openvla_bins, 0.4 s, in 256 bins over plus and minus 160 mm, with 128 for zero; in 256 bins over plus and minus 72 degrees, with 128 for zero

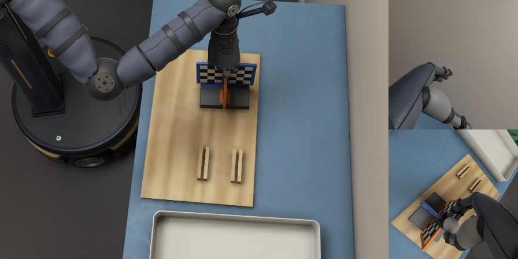R 85 -187 1338, -3 -6 100, 10 99 6, 28, tips 14 25 124, 24 67 125, 5 68 125, -10 43 56, -22 42 51. L 40 -643 1346, 59 70 -40, -81 55 -23, 96, tips 15 12 123, 21 -106 124, 4 -106 125, -13 -107 122, -28 -104 102. Camera 1375, -2 -36 -93

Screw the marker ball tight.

129 127 128 128 111 85 99 128 123 128 128 131 128 128 131 128 128 125 131 128 128 130 128 128 128 128 128 128 255 128 128 128 128 128 128 128 128 128 128 128 128 128 128 128
